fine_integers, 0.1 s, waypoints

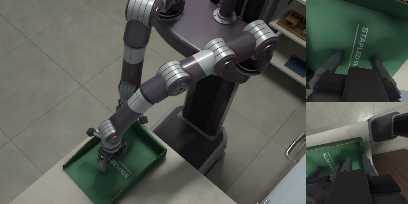R 424 -48 938, 0 0 -100, -100 8 0, 35. L 566 -6 875, 0 0 -100, 100 -3 0, 94. Base. Camera 964 441 2192, -44 -32 -84, -65 76 5
42424,-4842,93759,21235,-23109,-52,3524,56649,-642,87476,-22572,-21828,-22,9376,0,0,0

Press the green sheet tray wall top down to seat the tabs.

42541,-4829,93542,21239,-23096,-45,3524,56588,-554,86578,-22566,-21825,-49,9400,-18,-82,1
